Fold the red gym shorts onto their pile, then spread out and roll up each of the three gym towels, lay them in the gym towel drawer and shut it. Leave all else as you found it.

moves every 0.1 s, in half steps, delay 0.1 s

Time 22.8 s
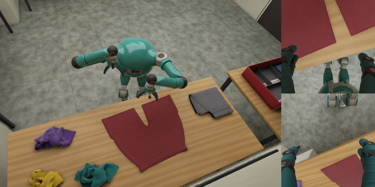C557 R471779472500600500600500496126t500425646i512574647m488574647e406757475 L538799431500600500400500504126t500575645i512426647m488426647e602774453

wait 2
L499502503503500501500
L498504505503502503500
L494506506506502504500e505500502
L491510510509504507500e508498504
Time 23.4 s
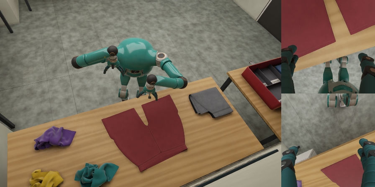C557 R471779472500600500600500496126t500425646i512574647m488574647e406757475 L537799432499600502400498505126t500575645i512426647m488426647e602775453

L488510515512504510500e511494507
L487512517515504512500e513494508
L486512520516504514500e513500506
L482510521519504517500e515500507
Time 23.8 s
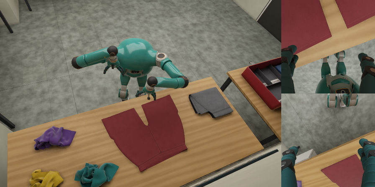C557 R471779472500600500600500496126t500425646i512574647m488574647e406757475 L535802436491599512401490508126t500575645i512426647m488426647e604774454

L481514524522502520500e518502508
L477510525523500523500e519498510
L476506528526498525500e521500512
L473500527527494528500e521500512
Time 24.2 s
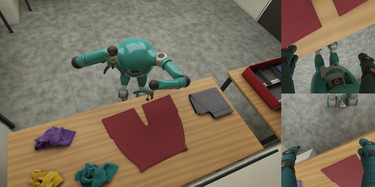C557 R471780472500600500600500496126t500425646i512574647m488574647e406757475 L530804441477593528404474506126t500575645i512426647m488426647e607773456

L472498523529492532500e524498515
L470492517529488534500e524500515
L469484509532482535500e525498516
L470478498533476537500e528498520
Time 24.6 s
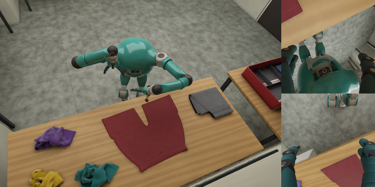C557 R471779472500600500600500496126t500425646i512574647m488574647e405757475 L523802446453577544413452491126t500575645i512426647m488426647e612773459

L473476484531468540500e532498523
L476470468531462540500e532502523
L482470451531456540500e532502525
L495474432533450537500e534498528
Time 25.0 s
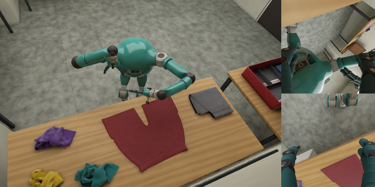C557 R471779472500600500600500496126t500425646i512574647m488574647e406757475 L516796442424548543436436458126t500575645i512426647m488426647e618773463

L509476412531442533500e534500530
L525484393531434532500e534504530
L543498378531428527500e532502531
L559510368531424521500e527498528
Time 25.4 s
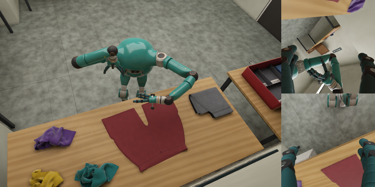C557 R471779472500600500600500496126t500425646i512574647m488574647e405757475 L519791420402519511480440423126t500575645i512426647m488426647e625773469

L565520368529422515500e519492523
L555524382526428508500e509490514
L532518406523438500500e496484501
L508508427519446495500e485474493
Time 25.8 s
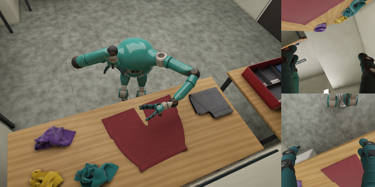C557 R471779472500600500600500496126t500425646i512574647m488574647e405757475 L532796392409514461530457415126t500575645i512426647m488426647e629772473

L490500444516454490500
L484496457515456488500
L490494465512458487500
L499496475514458484500
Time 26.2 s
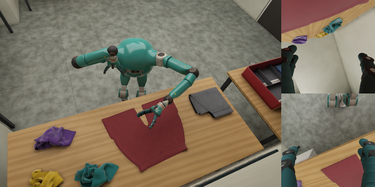C557 R471779472500600500600500496126t500425646i512574647m488574647e405757475 L531796380429526435556464425126t500575645i512426647m488426647e624766471

L506498481513456483500e466460489
L512500487512456479500e466466489
L518502491510458475500
L519500493511460471500
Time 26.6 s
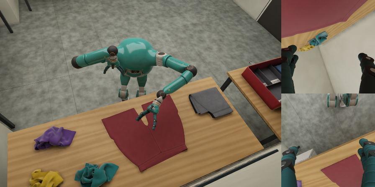C557 R471779472500600500600500496126t500425646i512574647m488574647e405757475 L534796376457540419572461442126t500575645i512426647m488426647e617758468

L513504495513462466500
L501510496515464459500e420466472
L492514501520468456500e407476466
L496510506523464464500e404480471
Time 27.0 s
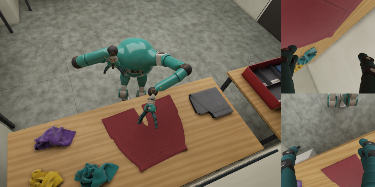C557 R471779472500600500600500496126t500425646i512574647m488574647e406757475 L537798375493555417573446458126t500575645i512426647m488426647e604749464

L519490506521446482500e415480482
L552472503515426505500e435484490
L572458500503412526500e461488497
L580454503493410534500e477492500
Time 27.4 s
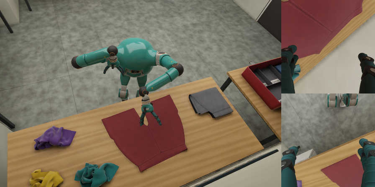C557 R471779472500600500600500496126t500425646i512574647m488574647e406757475 L545795376531566432583446485126t500575645i512426647m488426647e587745460

L574454510489414536500e484492502
L566456517488418532500e486492503
L557460522487422528500e486492503
L547464525488428526500e488494502
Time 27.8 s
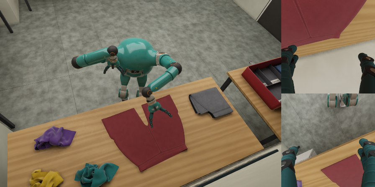C557 R471779472500600500600500496126t500425646i512574647m488574647e406757475 L560785379550573453585470544126t500575645i512426647m488426647e583743460

L540466528490434525500e490494502
L532468529490438520500e488494502
L527472528492444518500e488494502
L521474529493450515500
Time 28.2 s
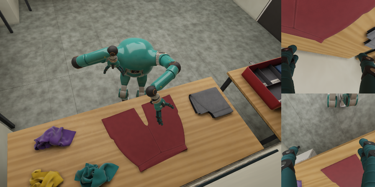C557 R471779472500600500600500496126t500425646i512574647m488574647e406757475 L568778386555579473557488581126t500575645i512426647m488426647e581742461

L518476527492454513500
L513478525494458513500
L511482524497464510500
L507484521498470507500
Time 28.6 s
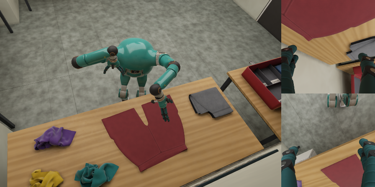C557 R471779472500600500600500496126t500425646i512574647m488574647e406757475 L572773392553584488527497596126t500575645i512426647m488426647e580741461

L506486517498476507500
L505490513498482505500
L503492509497486503500
L502494506499490503500
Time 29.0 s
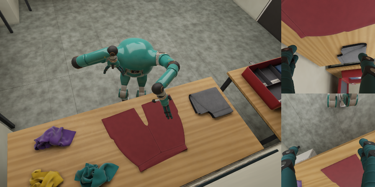C557 R471779472500600500600500496126t500425646i512574647m488574647e406757475 L573771396551586495511500599126t500575645i512426647m488426647e579741461

hold
hold
hold
B500501500
B501504498
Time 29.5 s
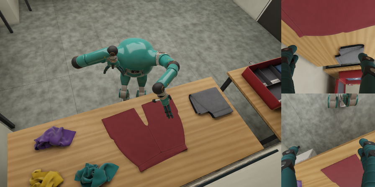C557 R471779472500600500600500496126t500425646i512574647m488574647e406757475 L573770396550587496508500600126t500575645i512426647m488426647e578741461

B501508496
B502513494
B503518493
B503522491
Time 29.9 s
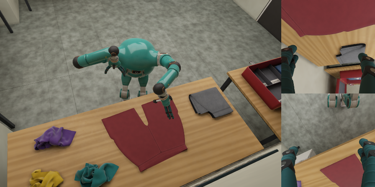C557 R474779472500600500600499495126t500425646i512574647m488574647e408757475 L575770395550586495509500600126t500575645i512426647m488426647e581741460

B504525489
B505528488
B505530487
B505533486
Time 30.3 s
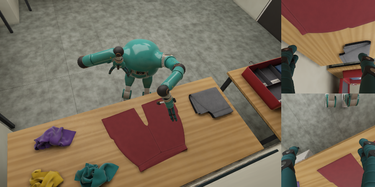C557 R483779471500600500600500491126t500425646i512574647m488574647e416757477 L581770390550586494512500599126t500575645i512426647m488426647e588741456

B506535484
B506536484
B506537484
B506538484
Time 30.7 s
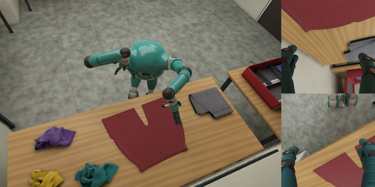C557 R494779469500600500599500487126t500425646i512574647m488574647e427757478 L588770384549587492517500599126t500575645i512426647m488426647e598741449

B506537484
B506536484
B506535485
B505534485
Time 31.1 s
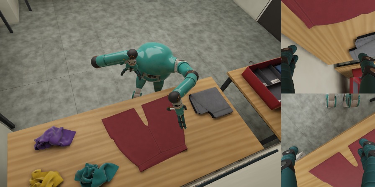C557 R506779466500600500598500482126t500425646i512574647m488574647e440757479 L596770377549587489522500598126t500575645i512426647m488426647e609741442

B505531486
B504528488
B504524489
B504521491
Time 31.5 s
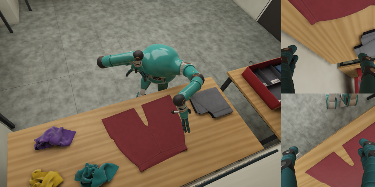C557 R515779464500600500598500478126t500425646i512574647m488574647e450757479 L602770371548587487526500597126t500575645i512426647m488426647e618741435

B503518492
B502514494
B501509496
hold
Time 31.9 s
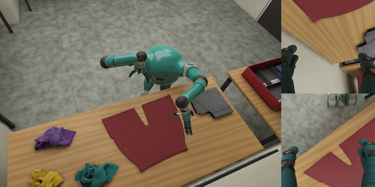C557 R521779462500600500597500476126t500425646i512574647m488574647e456757479 L605770368548587486528500596126t500575645i512426647m488426647e623741431

hold
R504502499500498500500t500501500i500499500m500499500 L497502499500502500500t500499500i500501500m500501500
R531508491500490500500t500509500i500491500m500491500e517486488 L502516493504510505500t500491500i500509500m500509500
R560516485500482500500t500512500i500488500m500488500e533472480 L507530485507520512500t500488500i500512500m500512500
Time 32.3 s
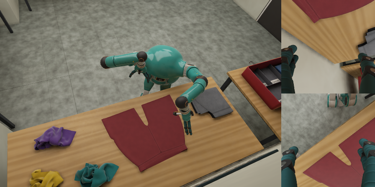C557 R522780462500600500597500477126t500426646i512573647m488573647e457757479 L605771367548587485529500596126t500574646i512427647m488427647e624741430

R572520482500478500500t500511500i500489500m500489500e545470471 L508536480508526516500t500489500i500511500m500511500
R572520482500476500500t500508499i500490499m500490499e550484461 L506536481510526516500t500492500i500511500m500511500
R572520481499476498500t500507500i500489500m500489500e555496452 L502534482509526514500t500493500i500511500m500511500
R572522481499478498500t500506500i500489500m500489500e557502452 L504534482507526514500t500494500i500511500m500511500
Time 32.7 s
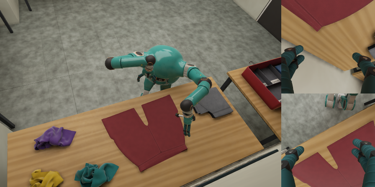C557 R537784458500600500600500494102t500439646i512558647m488558647e467751472 L606779363535592484547498588102t500561646i512441647m488441647e631743428

R572522482499476498500t500506500i500488500m500488500e560504453 L506536481508526516500t500494500i500511500m500511500
R572522482499476498500t500507500i500489500m500489500e562502459 L506536481508526516500t500494500i500511500m500511500
R570522481499478498500t500508500i500489500m500489500e563504462 L503536480507524514500t500493500i500511500m500511500
R572524482499478498500t500508500i500495500m500495500 L501538480507524514500t500492500i500504500m500504500
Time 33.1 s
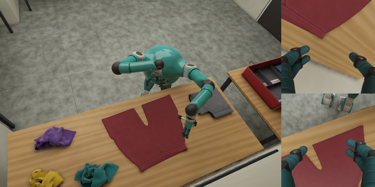C557 R553789454500600500599500511081t500447646i512545647m488545647e480752462 L607786359521596484563499578082t500554646i512455647m488455647e637747426

R572532489500482500500t500509500i500495500m500495500 L504540482510524511500t500491500i500505500m500505500
R575540494500486500500t500509500 L508544482512524509500t500491500i500504500m500504500
R575544496497488499500t500498500i500499500m500499500 L507546483510524509500t500496500i500500499m500500499
R574546499497488499500t500506499i500492499m500492499 L507546485510524509500t500496499i500507499m500507499
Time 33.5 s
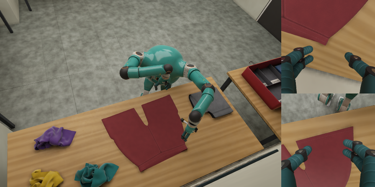C557 R569796452500600500597500524065t500457646i512539647m488539647e494755454 L607796355511599489576499565066t500544646i512461647m488461647e640753424

R574546499499488498500t500503500i500499500m500499500 L507544485512524509500i500501500m500501500
R574546499499490498500e567514484 L507546483512524509500t500493499i500505500m500505500
R572546500500490500500t500502500e566514489 L507546483512524509500t500482497i500512498m500512498
R568542499500488500500e567518491 L509542484509522507500t500499500i500499500m500499500
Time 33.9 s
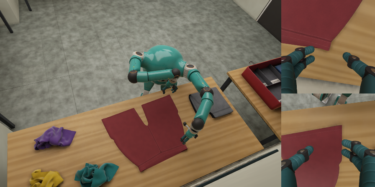C557 R585806452500600500595500532060t500460646i512537647m488537647e509758449 L609806352503600496587500550058t500539645i512464646m488464646e639760420

R544526499 L505528490506514504500
hold
hold
R498500501
